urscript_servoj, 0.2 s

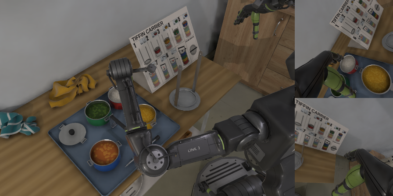R joints 138 23 -82 96 -79 101 -105, 383 -38 352, 1 0 -100, 100 0 1, 96, tips 15 -12 123, 21 106 124, 4 106 125, -13 107 122, -28 104 102. L joints -5 93 37 94 102 -86 -8, 402 486 206, -1 0 -100, -96 27 1, 96, tips 15 12 123, 21 -106 124, 4 -106 125, -13 -107 122, -28 -104 102. Torso joints 230. Base. Camera -247 676 900, 61 -26 -75, -40 -91 -1
servoj([2.4061, 0.4075, -1.4294, 1.6796, -1.3751, 1.7605, -1.8364]) # right
rq_move(0) # right
set_thumb([0.015, -0.012, 0.123]) # right
set_index([0.021, 0.106, 0.124]) # right
set_middle([0.004, 0.106, 0.125]) # right
set_ring([-0.013, 0.107, 0.122]) # right
set_little([-0.028, 0.104, 0.102]) # right
servoj([-0.0884, 1.6292, 0.6494, 1.6339, 1.7721, -1.4938, -0.1323]) # left
rq_move(0) # left
set_thumb([0.015, 0.012, 0.123]) # left
set_index([0.021, -0.106, 0.124]) # left
set_middle([0.004, -0.106, 0.125]) # left
set_ring([-0.013, -0.107, 0.122]) # left
set_little([-0.028, -0.104, 0.102]) # left
set_torso([0.230])
set_base([0.000, 0.000, 0.0000])

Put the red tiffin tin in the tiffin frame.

servoj([2.4630, 0.5546, -1.4437, 1.8059, -1.3022, 1.7671, -1.8499]) # right
servoj([-0.2696, 1.7677, 0.5879, 1.4774, 1.9992, -1.3017, -0.4114]) # left
